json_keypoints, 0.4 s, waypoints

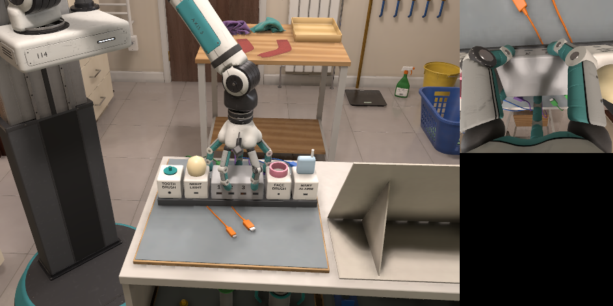R 631 211 933, 1 -3 -100, -98 17 -2, 103, tips 0 -66 147, 53 -32 148, 49 61 146, -17 29 147, -68 -15 147. Base. Camera 1299 -414 1560, -64 56 -53, 67 75 0
{"arm": {"points": [629.0, 214.6, 1053.1, 691.2, 200.6, 934.3, 570.2, 221.7, 932.0], "thumb": [0.0, -66.3, 146.7], "index": [52.7, -32.4, 147.9], "middle": [48.8, 60.9, 145.6], "ring": [-17.5, 29.0, 147.1], "little": [-68.2, -15.5, 146.7]}, "base": [0.0, 0.0, 0.000]}

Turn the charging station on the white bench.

{"arm": {"points": [623.5, 209.2, 1023.7, 679.6, 198.7, 904.8, 571.8, 217.0, 902.6], "thumb": [0.0, -55.9, 147.6], "index": [49.3, -15.7, 149.9], "middle": [29.4, 40.6, 148.2], "ring": [-3.8, 5.1, 136.2], "little": [-41.8, -13.4, 145.5]}, "base": [-0.1, 0.1, 0.000]}
